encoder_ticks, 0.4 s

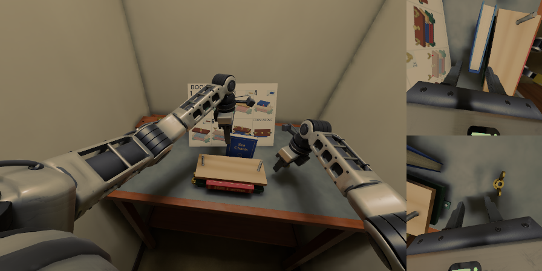R joints 60 -1 -40 38 39 -81 -29, 606 -63 59, 12 15 -98, 80 -60 0, 44. L joints 60 13 -32 58 44 -102 -55, 586 157 147, 4 -18 -98, -98 -22 0, 52. Torso joints 439. Base. Head 26 40. Camera 116 38 542, 69 34 -64, 44 -90 0
2729,2036,1590,2481,2488,1125,1720,44,2726,2192,1684,2706,2554,887,1421,52,439,0,0,2048,2347,2500

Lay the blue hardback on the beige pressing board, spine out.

2729,2036,1590,2481,2488,1125,1720,44,2729,2189,1682,2703,2550,885,1427,0,439,0,0,2048,2347,2500
